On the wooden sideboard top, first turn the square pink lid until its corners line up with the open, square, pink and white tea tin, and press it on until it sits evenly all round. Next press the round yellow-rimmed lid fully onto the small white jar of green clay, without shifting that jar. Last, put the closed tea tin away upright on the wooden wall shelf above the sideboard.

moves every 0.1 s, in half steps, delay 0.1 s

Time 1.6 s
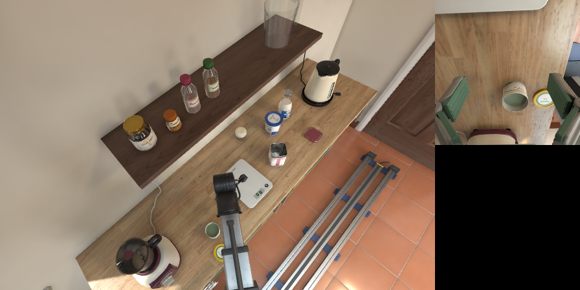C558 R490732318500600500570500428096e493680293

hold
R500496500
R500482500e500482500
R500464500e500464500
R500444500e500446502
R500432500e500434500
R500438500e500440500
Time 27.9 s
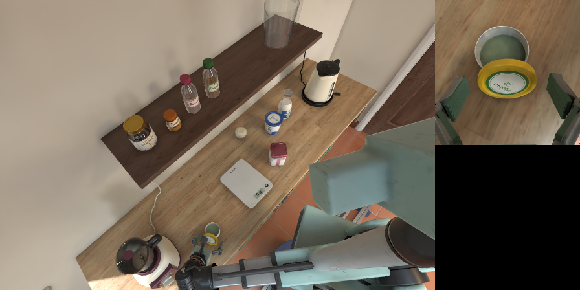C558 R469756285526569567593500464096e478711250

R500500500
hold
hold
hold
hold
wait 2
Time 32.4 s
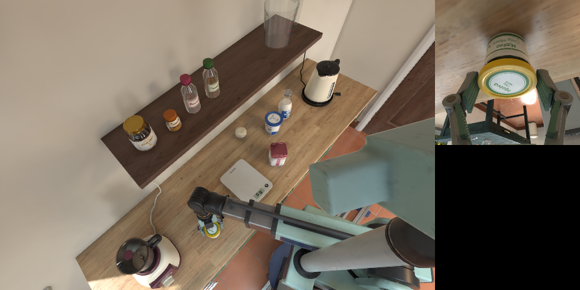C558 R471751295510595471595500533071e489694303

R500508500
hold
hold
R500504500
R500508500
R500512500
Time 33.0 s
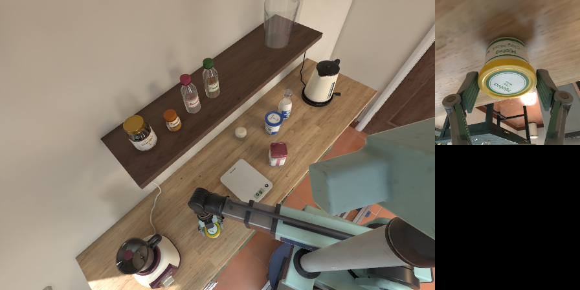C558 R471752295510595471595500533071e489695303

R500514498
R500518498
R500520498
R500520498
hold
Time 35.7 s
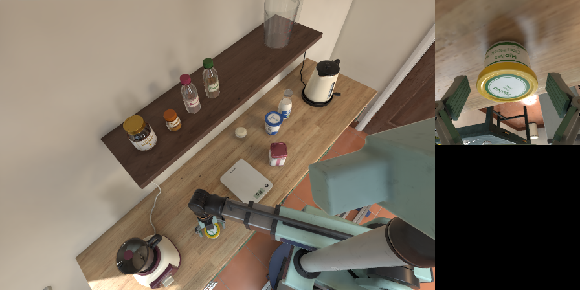C558 R471754294510595471595500533096e489697303

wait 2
R500480500
R504462502
R522444520
R546440543
R571442568
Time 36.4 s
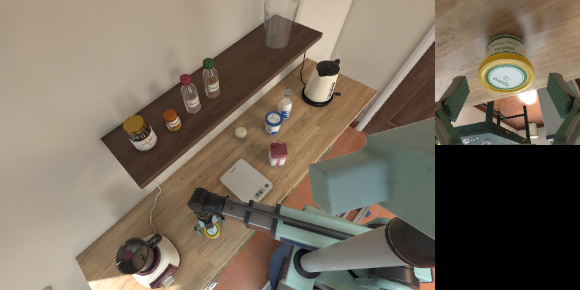C558 R474747297510595471595500532096e491690305

R588448584
R595450591
R596450595502498500500
R594448595505486507500
R594446595511474513500
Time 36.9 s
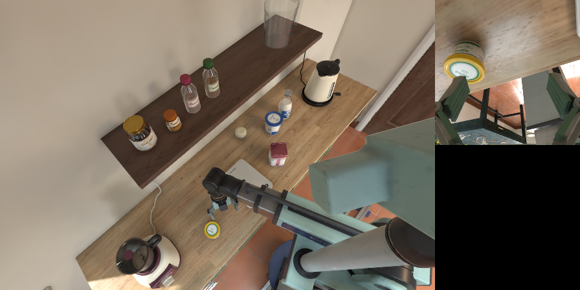C558 R490737313509595471594501533096e508681318

R592444594514464518500
R592442594516460520500
R591440594518460522500
R591440594518460522500
R591438594518458522500
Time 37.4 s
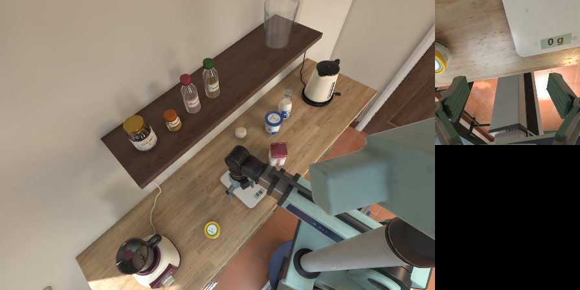C558 R510724334501599483582509557096e529671327

R591438594518458522500
R591438594518458522500
R591440594518460520500
R589442594518460520500
R587446594518458522500
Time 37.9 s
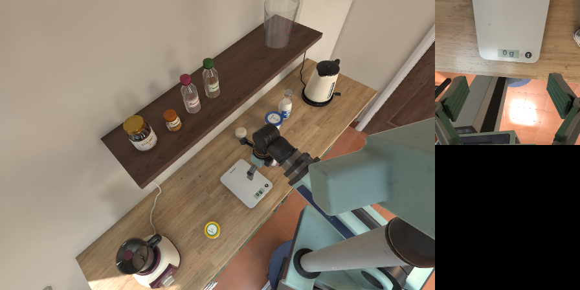C558 R527713351490599492563513577096e550661337

R583460591518458522500
R581478587518458522500
R576502581518460522500
R571522574518460522500
R563546567518460522500
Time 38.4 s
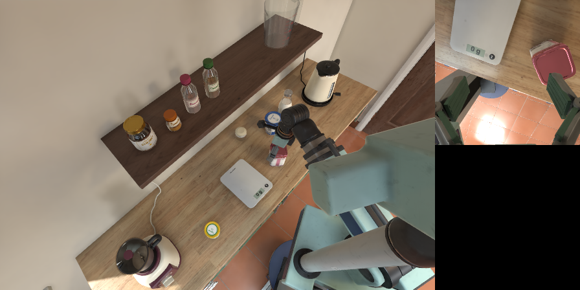C558 R543708368475597498536511593096e569659348

R558566562518460522500
R552584556518460520500
R545594547516464520500
R536584536514470516500
R526564525511478511500
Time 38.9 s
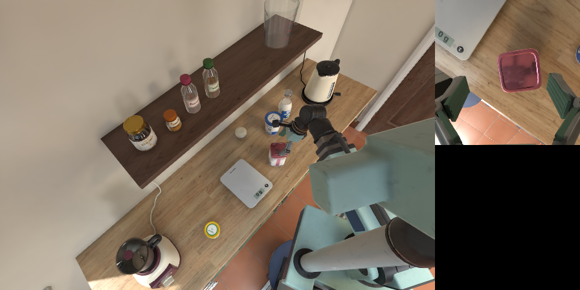C558 R554722380461592500508504600096e583673356

R515538514
hold
hold
hold
hold
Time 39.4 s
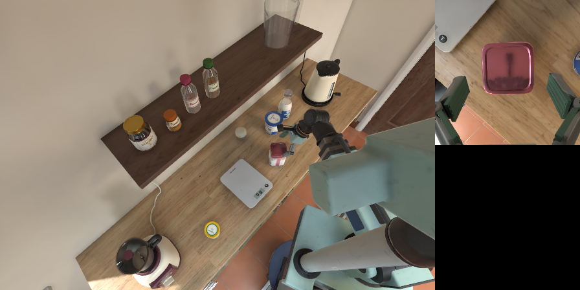C558 R557729382458591500501500600096e586678358

R496516502
R492532501
R486548502
R482554502
R480552502
R480544500
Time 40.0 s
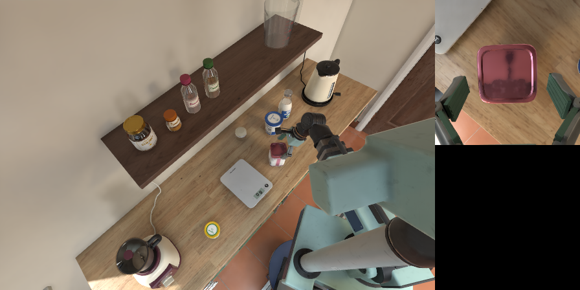C558 R554736383458591500501500600096e583684358

R486528499
hold
R498504500
R500500500500500500470
hold
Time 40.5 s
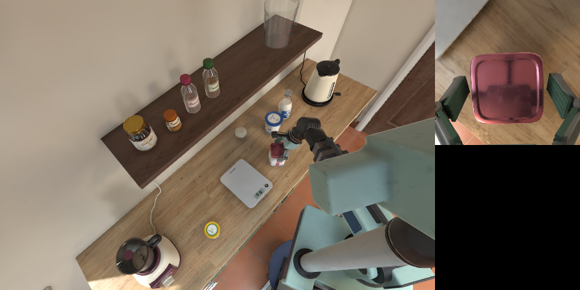C558 R552741382458591500501500600095e582687358

hold
hold
hold
hold
R500484502500502500500
R500462502500506500500
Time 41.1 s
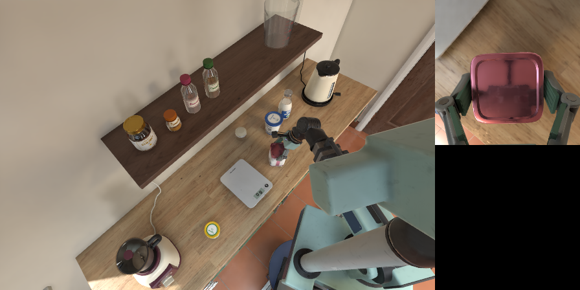C558 R552741382458591500501500600081e582687358

R498426502500512500500
R498398500500516500500
R496374502500520500500
R494364501500522502500
R492360501500524502500
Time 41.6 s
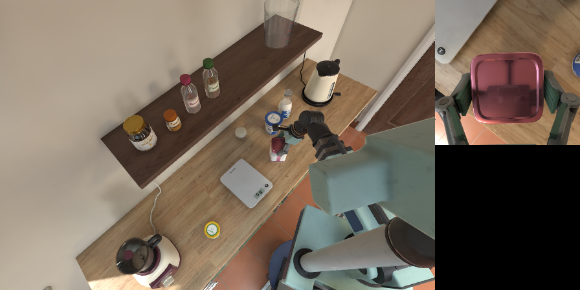C558 R552724383459591504510500599081e581671356

R490360501500524502500
R490360501500524500500
R490358503500524500500
R490358503500524502500
R490358503500524502500
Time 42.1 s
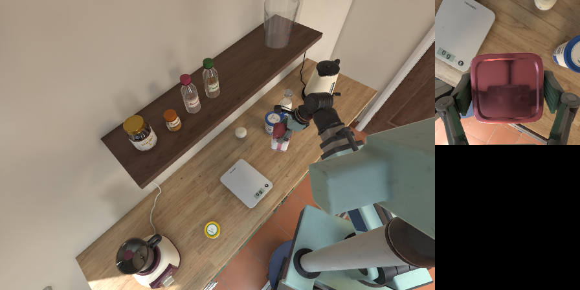C558 R550695383460591511527500596081e579648353

R490360503500524502500
R490360503500522500500
R490358503500522500500
R492358503500524500500
R492358503500524502500
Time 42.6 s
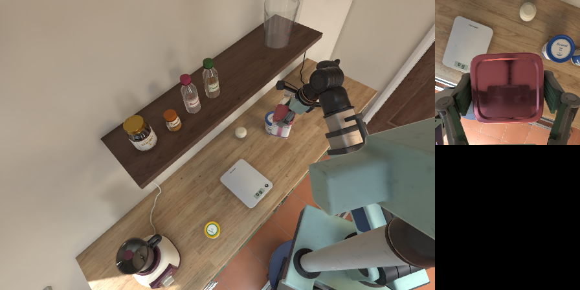C558 R548666384462591518543500591081e576624353

R490360503500524502500
R490360503500522500500
R490360503500524500500
R492358501500524500500
R490358503500524500500
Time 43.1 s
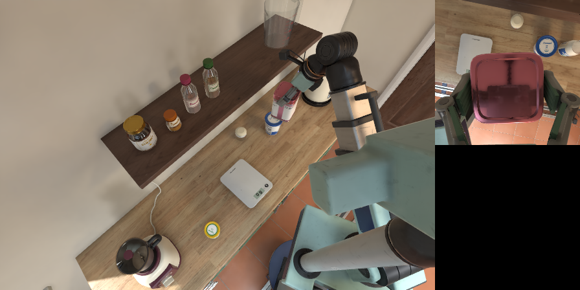C558 R546638384466591524557500582081e572600352

R485360508500524502500
R474366517500524500500
R454386537500520500500
R433410559500516500500
R413446579
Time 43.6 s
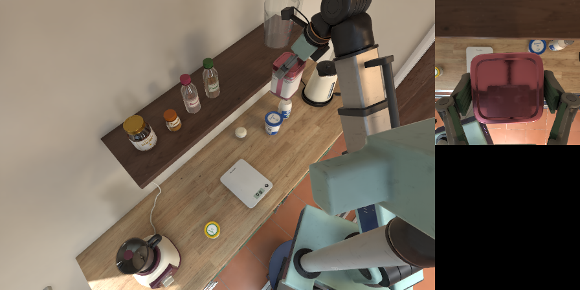C558 R541612388470591529570500572081e564576356

R404476590
R399498594
R399508594
R404516588
R413520581
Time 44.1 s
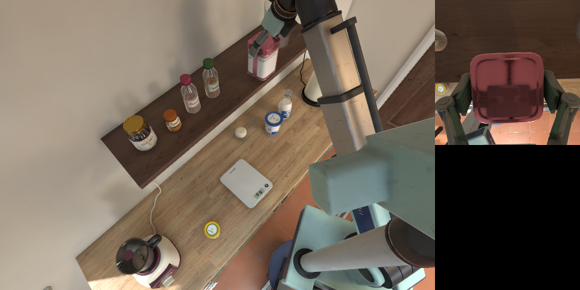C558 R522608406471591530572500570081e545573374

R433524563
R455526543
R475520524
hold
hold
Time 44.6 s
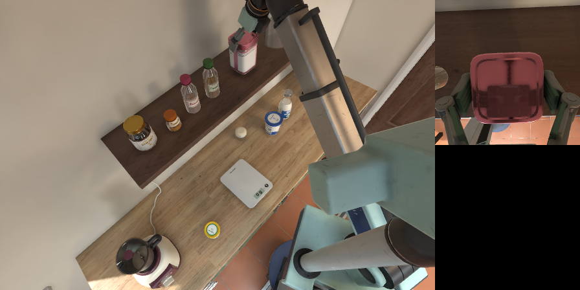C558 R510613417471591530572500570081e537576382

hold
hold
R500500500
R500504500
R500510500
R500512500
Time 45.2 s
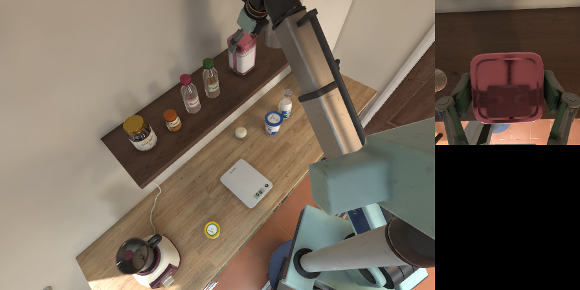C558 R510614417471591530572500570081e537577382

R502514498
R502514498
R502514498
R500514500
R500498500
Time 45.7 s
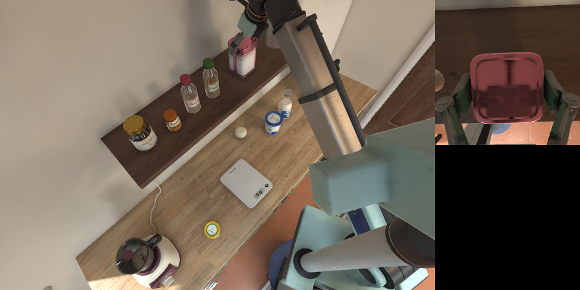C558 R510616417470590531572500570081e537579382

hold
hold
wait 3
R500500500500500500515
hold
hold
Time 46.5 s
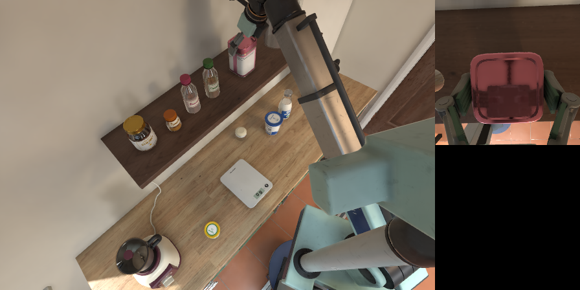C558 R510616417471591530572500570086e537579382

hold
R502496500
R507482495
R516464486
R532444467
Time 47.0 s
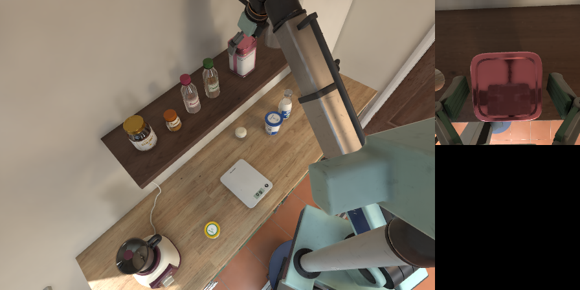C558 R512612416471591530572500570096e538577381

R548436449
R568446429
R579462416
R584476412
R579484418
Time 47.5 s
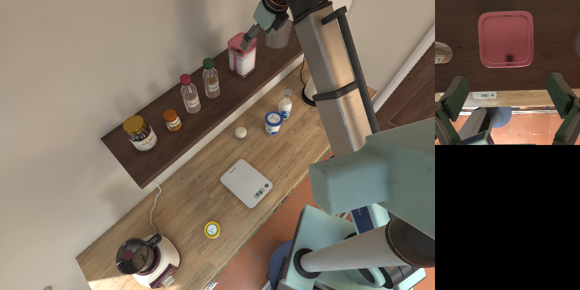C558 R524604403471591530572500570096e549569369

R563488436
R543494454
R523496476
hold
hold
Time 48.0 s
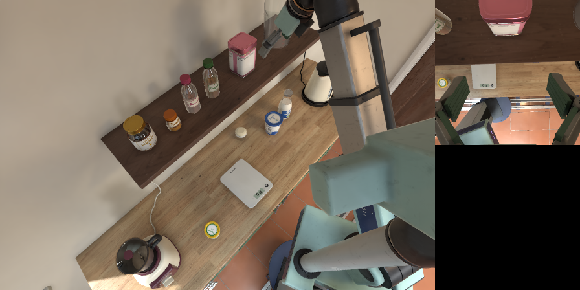C558 R533602393471591530572500570096e557568361

hold
R500500500
hold
hold
hold
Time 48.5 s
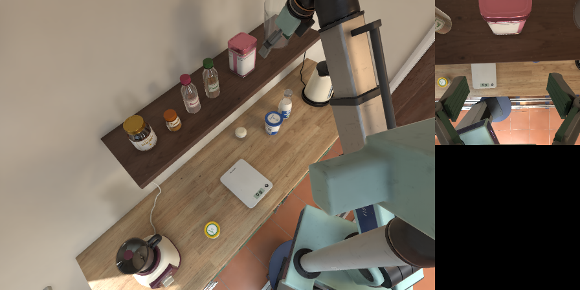C558 R533602393471591530572500570096e557568361

hold
hold
hold
hold
hold
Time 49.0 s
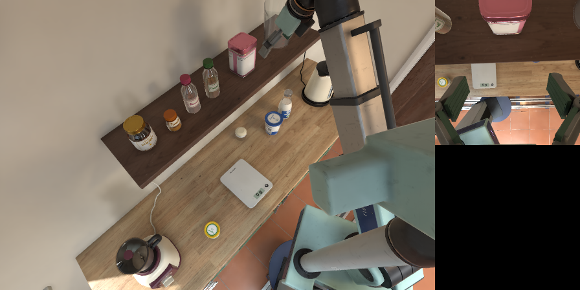C558 R533602393471591530572500570096e557568361

done
